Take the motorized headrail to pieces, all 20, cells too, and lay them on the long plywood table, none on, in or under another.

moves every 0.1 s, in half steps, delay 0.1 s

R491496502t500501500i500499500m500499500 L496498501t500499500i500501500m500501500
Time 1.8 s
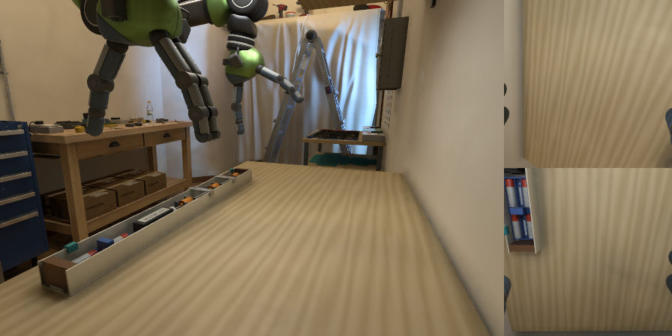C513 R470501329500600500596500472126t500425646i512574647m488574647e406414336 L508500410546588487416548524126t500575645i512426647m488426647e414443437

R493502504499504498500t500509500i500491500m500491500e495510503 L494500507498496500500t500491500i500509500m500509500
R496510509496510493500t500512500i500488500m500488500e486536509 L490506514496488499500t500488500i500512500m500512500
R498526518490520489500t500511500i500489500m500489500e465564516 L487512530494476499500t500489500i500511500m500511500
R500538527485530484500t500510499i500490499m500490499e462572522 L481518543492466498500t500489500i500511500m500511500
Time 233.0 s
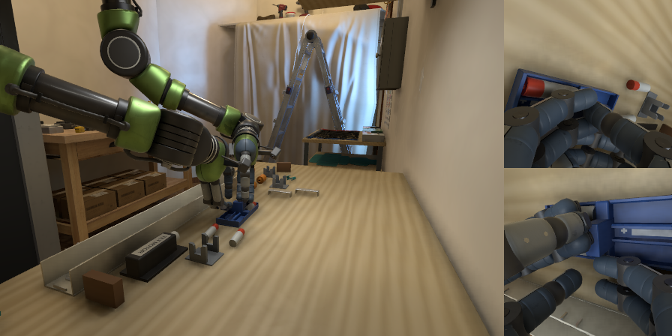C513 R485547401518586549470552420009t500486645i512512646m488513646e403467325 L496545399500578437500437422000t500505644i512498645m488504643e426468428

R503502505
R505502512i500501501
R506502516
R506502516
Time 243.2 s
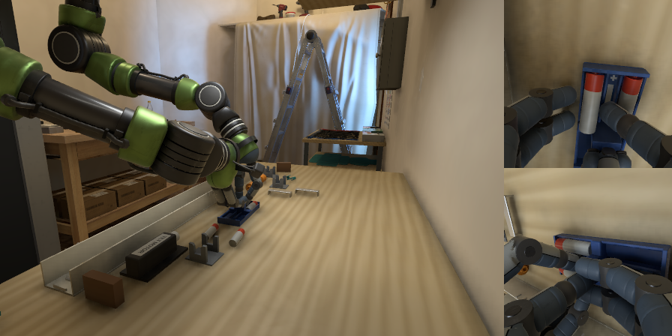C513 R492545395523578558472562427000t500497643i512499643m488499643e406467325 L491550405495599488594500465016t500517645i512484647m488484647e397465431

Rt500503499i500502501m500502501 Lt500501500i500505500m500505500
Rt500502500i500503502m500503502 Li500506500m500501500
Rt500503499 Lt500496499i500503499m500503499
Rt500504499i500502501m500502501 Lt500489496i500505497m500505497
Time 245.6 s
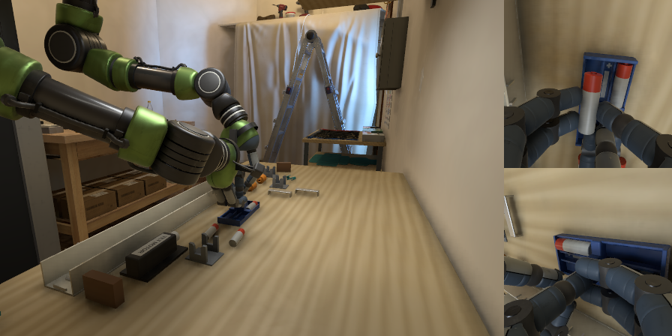C513 R492545395523578558472562427000t500496644i512498644m488499644e406467325 L491542405495599488594500465009t500514645i512488646m488488646e395464431

Rt500507497i500500501m500500501
Rt500508497i500499500m500499500
L501500502
Rt500509496i500498499m500499499 L505500512502504499500
Rt500506498i500501501m500501501 L514498526507508496500
Rt500504499i500503501m500503501 L525498549516514494500
L536498573521518491500
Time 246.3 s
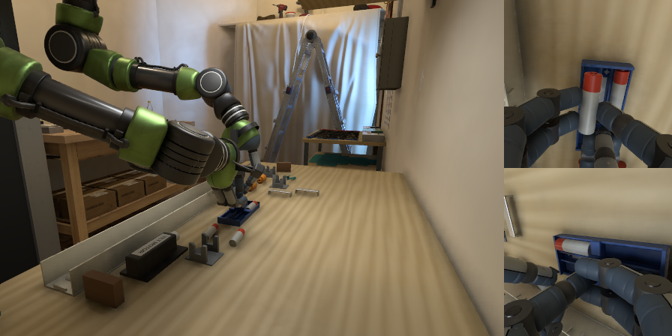C513 R492545395523578558472562427000t500495644i512499644m488499643e406467325 L493542409497600492592500462009t500514645i512488646m488488646e396464430

L540508580525520490500
L539524577523518491500
L526538554518514494500
L515546530
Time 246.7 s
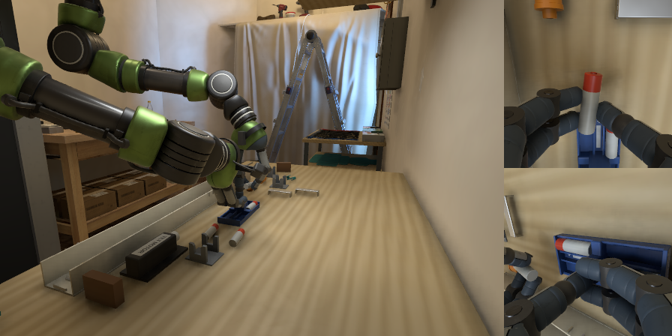C513 R492545395523578558472562427000t500496644i512499643m488499643e406467325 L499545421501600504588501452009t500514645i512488646m488488646e400466427

L505542512
L501534504
L500522502
hold
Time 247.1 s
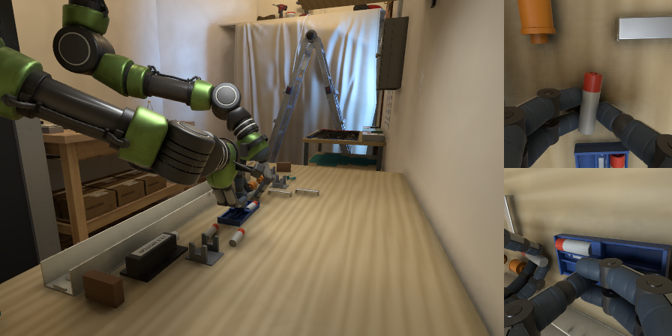C513 R492545395523578558472562427000t500496644i512499643m488499643e406467325 L500551423502600506587501451009t500514645i512488646m488488646e403466427

hold
hold
L500502500t500490496i500508497m500509496
L500504500t500496499i500503499m500504499
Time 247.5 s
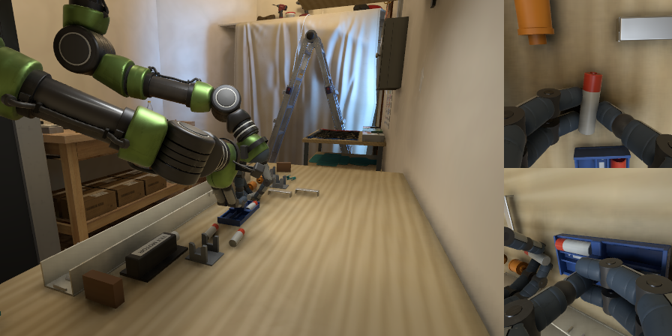C513 R492545395523578558472562427000t500496644i512499643m488499643e406467325 L500551423502600506587501451009t500514645i512488646m488488646e403466427

Lt500501500i500499500m500499500
Lt500502500i500498500m500498500
Lt500503500i500497500m500497500
L500502500t500504500i500496500m500495501
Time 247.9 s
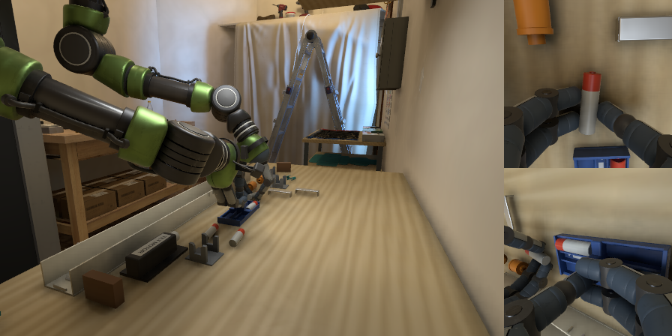C513 R492545395523578558472562427000t500496644i512499643m488499643e406467325 L500552423502600506587501451013t500516645i512485646m488487646e403466427

L500488500t500508501i500493500m500490501
L500474500t500510501m500489501
L500460500t500506500
L500456500t500501500m500498500
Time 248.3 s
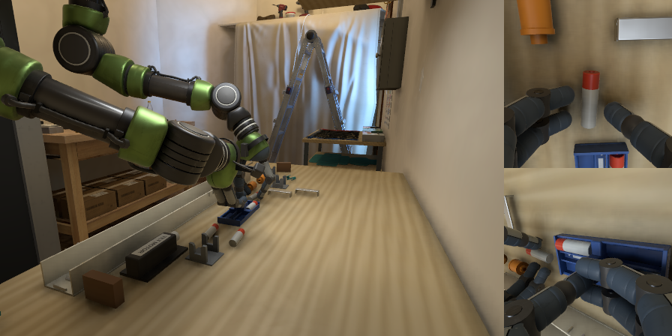C513 R492545395523578558472562427000t500496644i512499643m488499643e406467325 L500547423502600506587501451030t500525645i512479647m488476647e402466427

L498466500i500499500m500501500
Li500499500
hold
hold
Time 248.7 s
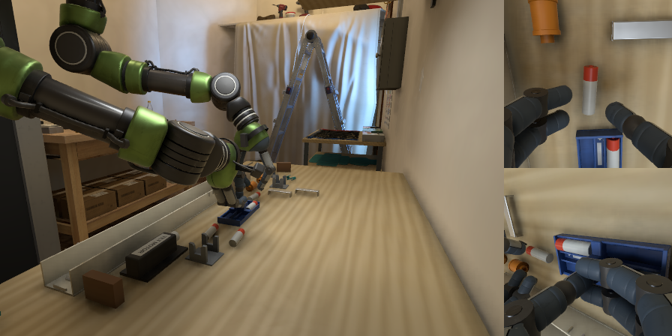C513 R492545395523578558472562427000t500496644i512499643m488499643e406467325 L500544423502600506587501451028t500523645i512478647m488478647e400466427

hold
R496500501495500503500t500502499i500503502m500503502 L500496502496506499500t500495500i500505500m500505500
R498490500493500504500t500497500i500507503m500507503 L500492502491512496500
R500478490488500505500t500492501i500512503m500512503 L498486500485522492500i500505500m500505500
R507470481484500506500t500490501i500512502m500512502 L495480497482530491500t500495500i500505500m500505500
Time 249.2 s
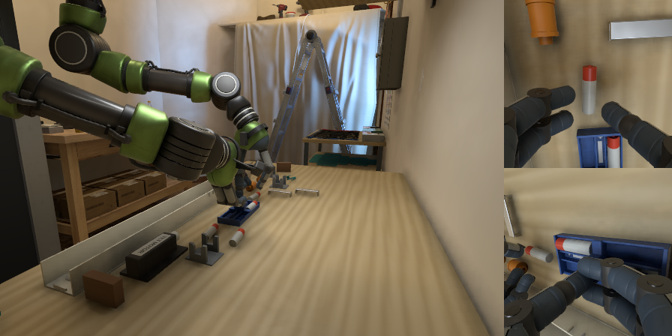C513 R493543395521581555471558424000t500492645i512506646m488507646e405467325 L500543423504600501583497445019t500519645i512483647m488483647e400466426

R521472480484500506500i500509501 L493478494478536489500i500505500m500505500
R530482485486500505500 L492480490476538488500t500496500i500505500m500505500
R527492492491500504500 L491484486474540488500t500495500i500505500m500505500
L492488484474540488500i500505500m500505500
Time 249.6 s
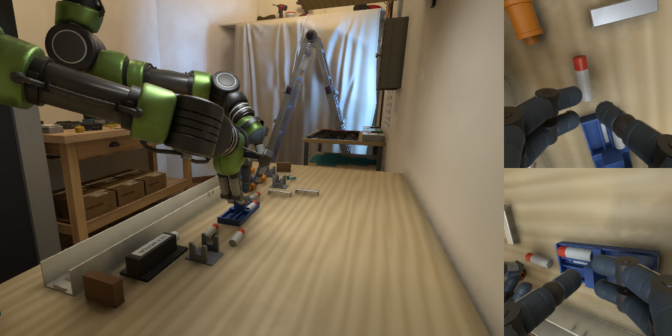C513 R497541392518586549469552420010t500486645i512512646m488513646e406467325 L499540421509599486569483429008t500513645i512489647m488488647e400465423

L490492481476540488500t500495500i500505500m500505500
L489496479476540488500t500495500i500505500m500505500
R498498500 L485498476476540490500t500495500i500505500m500505500
L486498474474540490500t500495500i500504500m500504500
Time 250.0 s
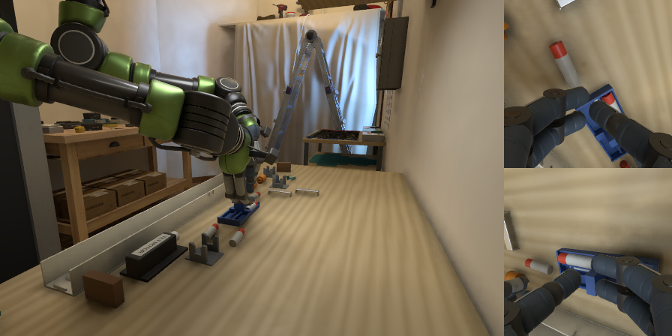C513 R497541392518586548469551420010t500486645i512513646m488513646e407467325 L497539417511595471550469419000t500507645i512494647m488494647e404466421

L488496474474540490500t500494498i500505498m500505498
L488496474474540488500t500486492i500512494m500512494
L487496476476540488500t500480488i500517491m500517491
L485498476476540490500t500478486i500519490m500519490
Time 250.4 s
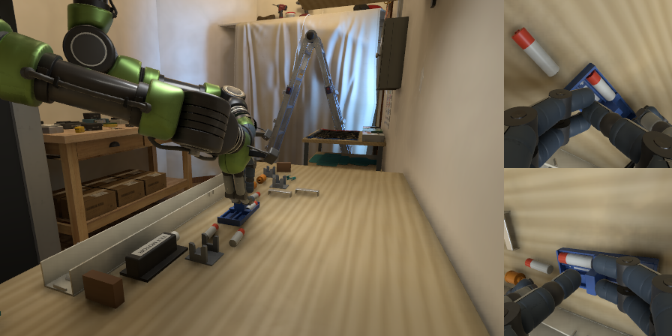C513 R497541392518586548469551420010t500486645i512513646m488513646e407467325 L496539413509590457531456416000t500503643i512498645m488498645e409467423

L487498476476540490500
L488500474476540490500
L488502472476538490500t500481488
L485506468478536490500
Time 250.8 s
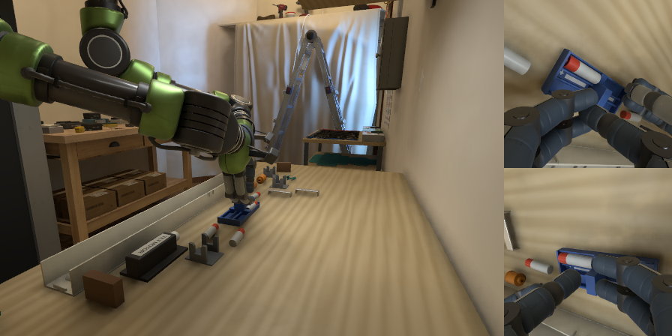C513 R497540392518586548469551420010t500486645i512513646m488513646e407467325 L494539409503583444510444418000t500501642i512499645m488499645e417468426

L483512461
L481516458493514496500
L485514468
hold
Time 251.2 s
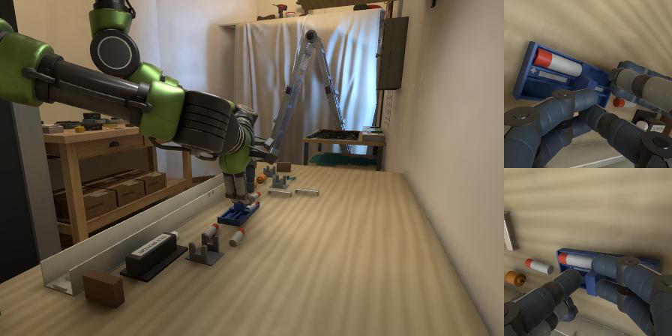C513 R497541392518586548469551420010t500486645i512513646m488513646e407467325 L492541403499579439499439421000t500501642i512499645m488499645e419468427

hold
hold
hold
R508506508 L497508497
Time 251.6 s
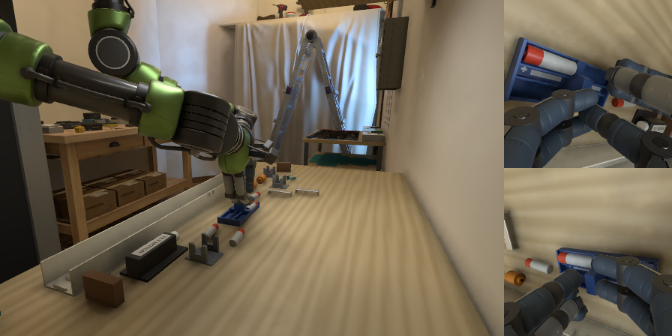C513 R497541392518586548469551420010t500486645i512513646m488513646e407467325 L491541402499579439499439421000t500501642i512499645m488499645e419468427

R516512518500500498500 L495518497
R521520522 L495524497
R518522521 L496524499
R511518513 L498524501
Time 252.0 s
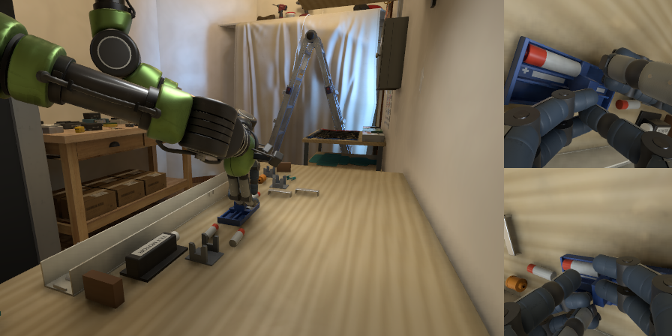C513 R500543395518586548469552420010t500486645i512513646m488513646e412466327 L491545401499579438499438421000t500501642i512500645m488499645e421468427

L499522504500500500500
Lt500484491i500512494m500513493
L498520500t500486493i500509496m500510495
Lt500489495i500505497m500506497
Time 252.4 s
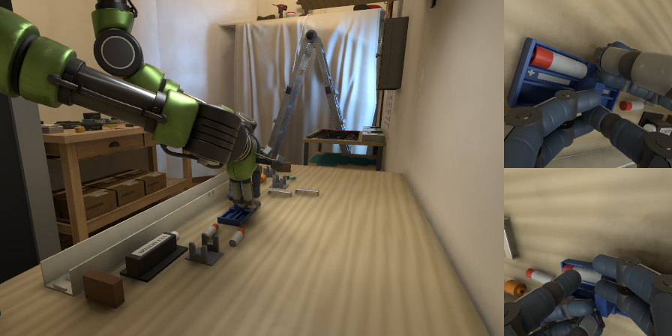C513 R501544396519586548469552420010t500486645i512513646m488513646e414465328 L491545402500578437498437422000t500504643i512502644m488500644e422468428

Lt500493498i500502499m500503499
Lt500496500i500498501m500501500
Lt500496500m500501500
Rm500501501 Lm500501500
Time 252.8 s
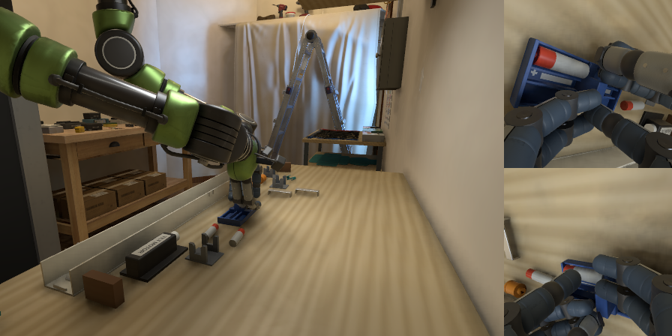C513 R501545396519586548469552420010t500486645i512513646m488513647e414465328 L491545403499578437498437422000t500506644i512499645m488499646e422468428

Lm500501499
R502500499
hold
R504500499
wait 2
R500500498
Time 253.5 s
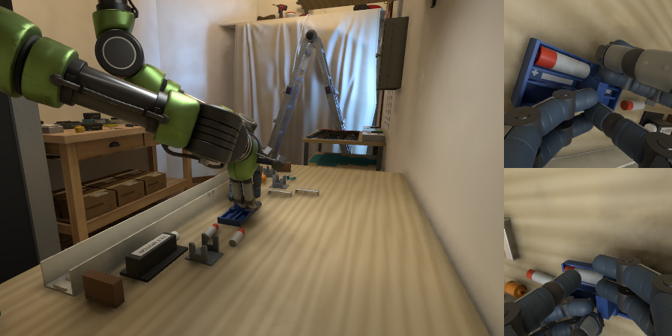C513 R501545396519586548469552420010t500486645i512513646m488514647e415465328 L491545403499578437498437422000t500506644i512499645m488498645e422468428

hold
R500502498
R500508498500498500500
R500514498
R500516498
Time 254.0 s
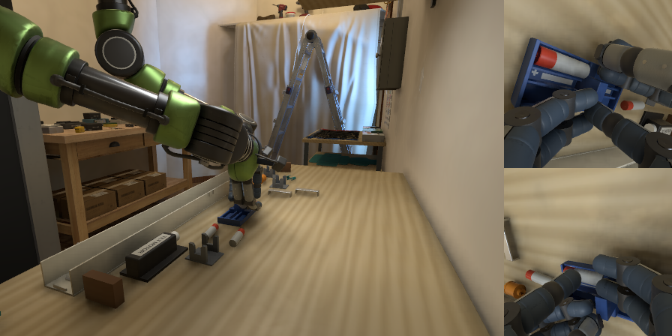C513 R501545396518586548470552420010t500486645i512513646m488514647e415465328 L491545403499578437498437422000t500506644i512499645m488498645e422468428

R500514498
hold
R502504500
R504502507m500501500
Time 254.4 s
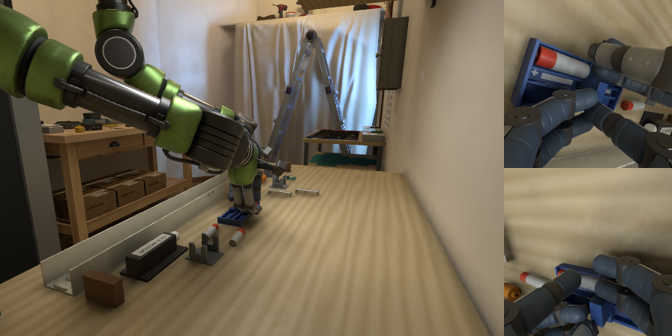C513 R501547396518586548470552420010t500486645i512513646m488512647e416464329 L491545403499578437498437422000t500506644i512499645m488498645e422468428

R505502512
R507502514
R505502512
R506502510
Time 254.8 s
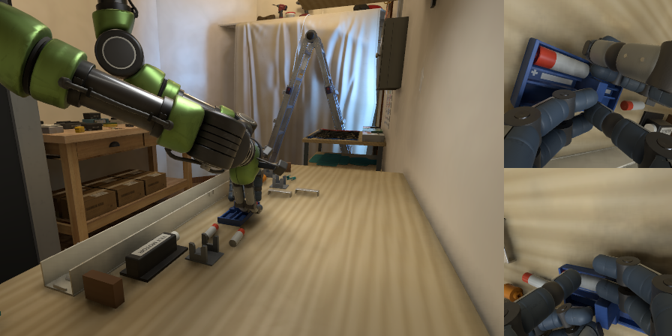C513 R502547397518586548470551420011t500486645i512513646m488515646e418464330 L491545402500578437498437422000t500505644i512499646m488498645e423468428

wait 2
Rm500497500
hold
Rm500496500
R502502507
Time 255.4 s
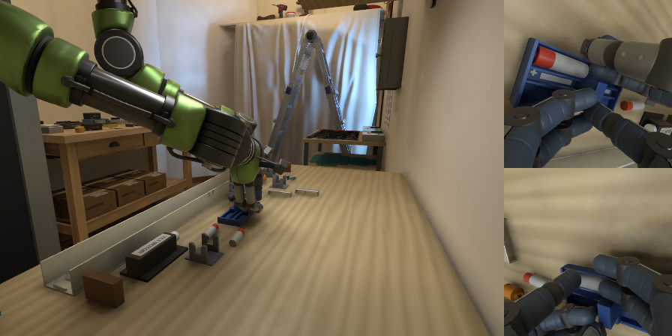C513 R502547398518586548470551419011t500486645i512513646m488516646e418464330 L491545402500578437498437422000t500505644i512499646m488498646e423468428

R504500507m500495500
R504498507
R502496507m500493500
R503496505
R503494505m500491498
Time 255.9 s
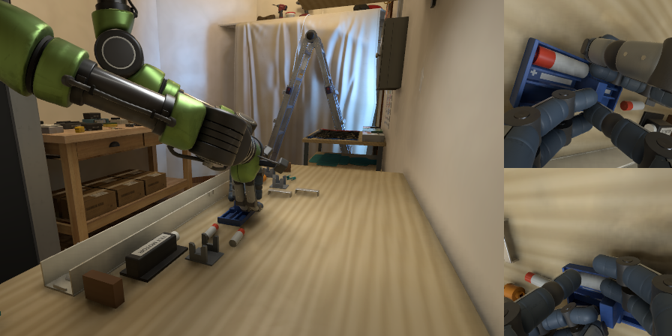C513 R502546398518586548470551419012t500486645i512513646m488518648e417464330 L491545402500578437498437422000t500505644i512499646m488498646e422468428

R503494505m500490497
R503492505m500489497
R503490505m500487496
R503488505
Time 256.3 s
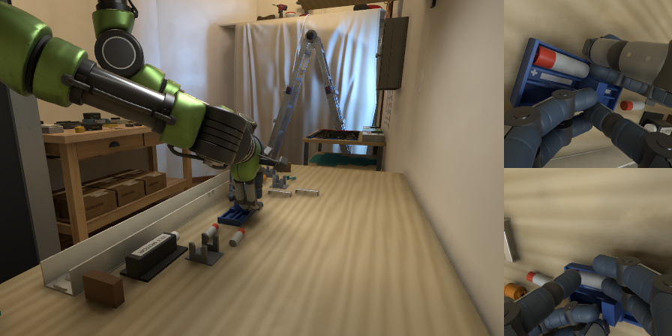C513 R502545398518586548470551419013t500486645i512513646m488518649e417464330 L491545403499578437498437422000t500505644i512499646m488498646e422468428

R501490504m500485495
R503490505m500484494
R503492503
Rm500484493
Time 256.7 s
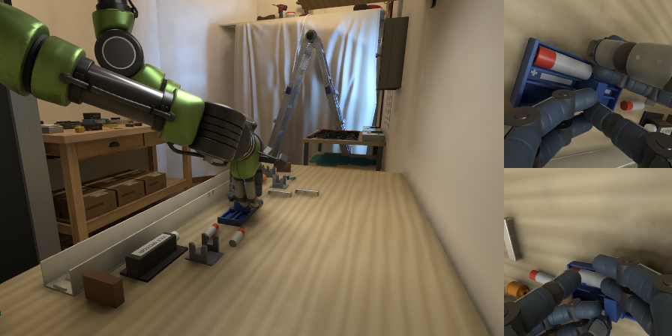C513 R502544398518586548470551419012t500486645i512513646m488517648e416464329 L491545402499578437498437422000t500505644i512499646m488498646e422468428

R503496505m500484493
Rm500484493
hold
hold
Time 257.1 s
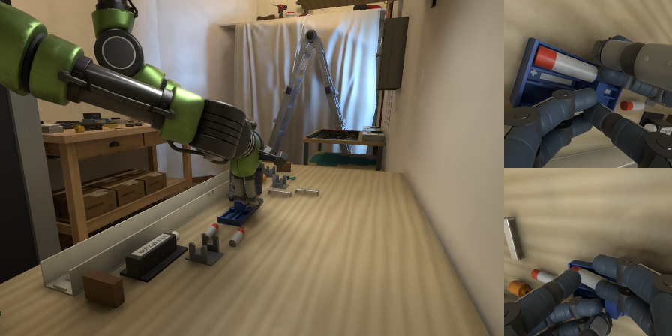C513 R502543398518586548470551419009t500486645i512513646m488511645e416464329 L491545402500578438498438422000t500505644i512499646m488498646e423468428

Rm500490497
Rm500493499
Rm500496501
R503504505m500500503 L497518495501500502500
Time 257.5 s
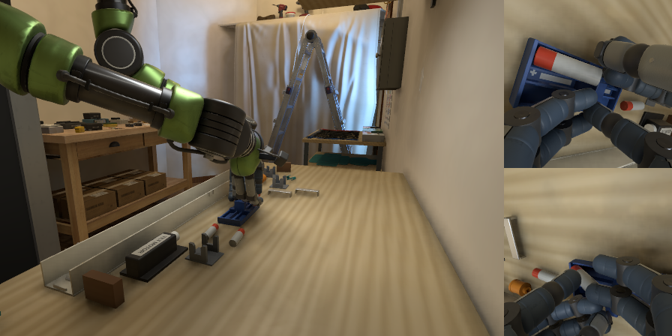C513 R502543397518586548470551420005t500486645i512513646m488503641e416464329 L491545402500578438498438422000t500505644i512499646m488498646e423468428

R500504500m500503504
R497504495m500507506
R496502491m500508506
R494500482m500507504 L498516493
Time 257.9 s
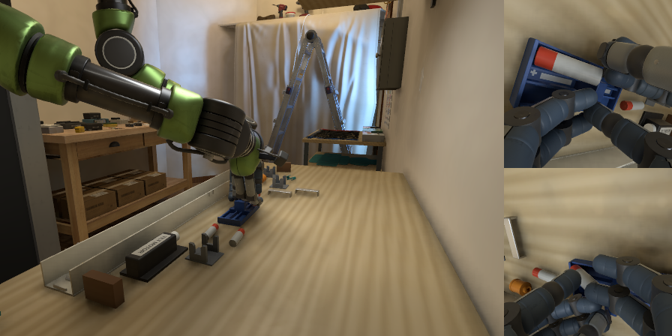C513 R502543397518586548470552420008t500486645i512513646m488508646e415465328 L491545403499578437499437422000t500506644i512499646m488498645e423468428

R487494468 L498508493
R484488455m500503499 L497498495
R481486450 L500488500
R484486457m500501499 L502480509
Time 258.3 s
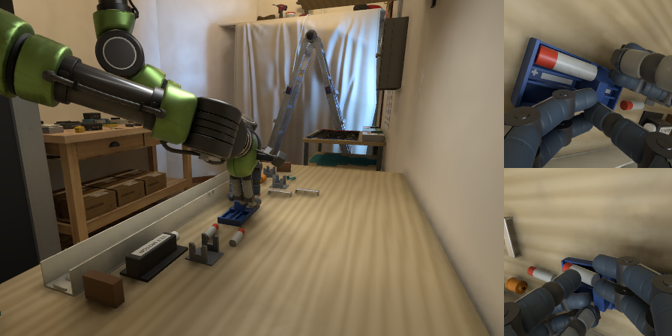C513 R500542391518586548470552420010t500486645i512513646m488512647e410466326 L491545402499578438499438422000t500504644i512498646m488498646e422468427

R486492472 L504474515
L504474519
Li500503499m500503499
Lt500496498i500503498m500504498
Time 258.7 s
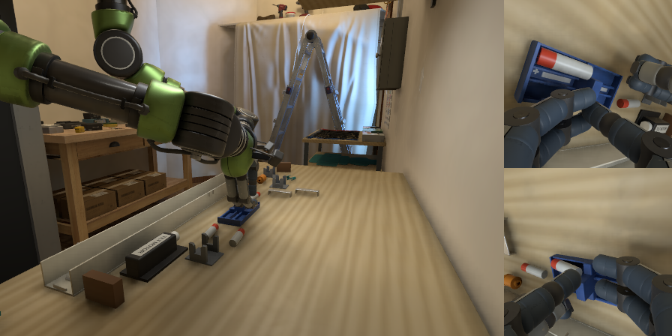C513 R498541388518586548470552420010t500486645i512513646m488513647e407467324 L492541405499578438499438422000t500504644i512498646m488497646e421468427

Lt500495498i500504498
Lm500505498
R499498498 Lt500493497i500506498m500506498
L498498500
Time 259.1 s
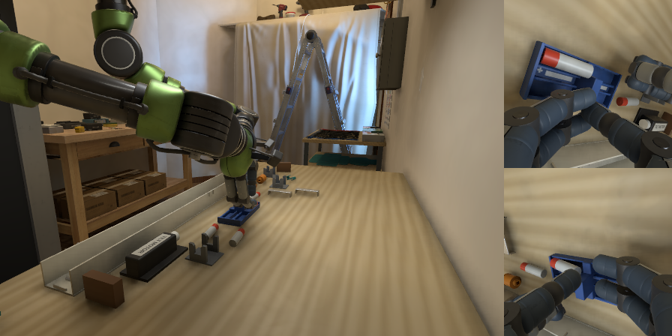C513 R498541388518586548470552420010t500486645i512513646m488513647e407467324 L492541405499578438499438422000t500503644i512498646m488497646e421468427

Lt500494497i500505497
Lt500496498i500504498m500504498
hold
R498500500 Lt500493497i500505497m500506497
Lt500492496i500506497m500507497
Li500507497
Lt500492496i500507497m500508497
Lt500491495i500508496m500508496
Rm500499500 Lt500492496i500507497
Rt500504500i500496500m500495500 L498500500502496500500t500495497i500504497m500505497
L500498502505490503500t500504500i500496500m500496500
